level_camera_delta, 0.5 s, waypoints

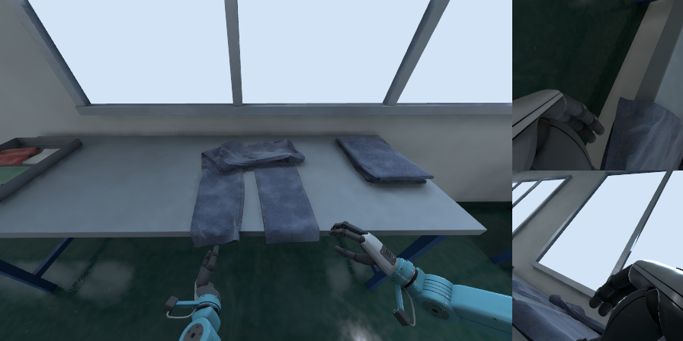R 238 484 253, -65 55 52, -30 -82 49, 41, tips 15 19 124, 21 75 126, 4 75 126. L -135 542 243, 15 -12 98, 41 -90 -17, 50, tips 15 -14 124, 21 -79 125, 4 -80 125. Base. Head 0 40. Camera 537, 0 64 77, 100 0 0

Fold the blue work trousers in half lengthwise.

R500500500500500500499t500500500i500500500m500500500 L498511507502494449502t500501500i500499500m500499500
